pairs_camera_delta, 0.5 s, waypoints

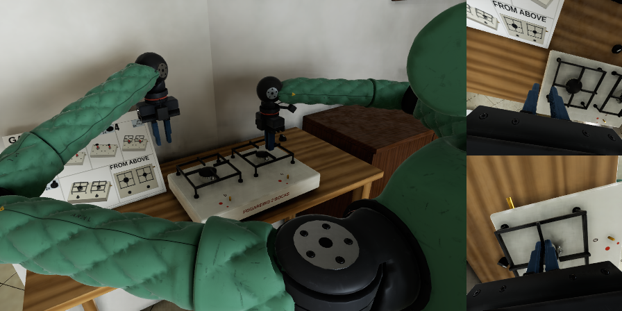R 132 -33 1089, 6 88 47, 50 39 -78, 6. L -210 -48 904, 5 88 47, 87 -27 42, 22. Camera 1408, -5 -88 -47

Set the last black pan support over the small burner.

R: position x=+1 y=+0 z=+1 rotation rx=-0.1 ry=-0.1 rz=+0.2 grip=-6 | L: position x=+0 y=+0 z=+0 rotation rx=+0.0 ry=+0.0 rz=+0.0
